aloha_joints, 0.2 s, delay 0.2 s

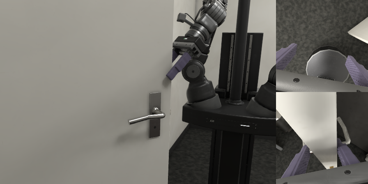R joints 78 -35 91 111 -27 47 68, 533 -189 1134, 55 -45 -71, -63 -77 0, 56. L joints -33 23 -32 82 -8 79 5, 531 206 1069, 0 0 -100, 0 -100 0, 110. Torso joints 534. Camera 1310 65 1264, -89 -40 -23, -41 91 0
[-0.583, 0.399, -0.557, 1.439, -0.146, 1.381, 0.088, 1.00, 1.368, -0.608, 1.580, 1.933, -0.472, 0.829, 1.178, 0.51, 0.534]

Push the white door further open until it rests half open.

[-0.583, 0.399, -0.557, 1.438, -0.146, 1.383, 0.088, 1.00, 1.598, -0.742, 1.793, 1.716, -0.358, 0.921, 1.213, 0.51, 0.534]
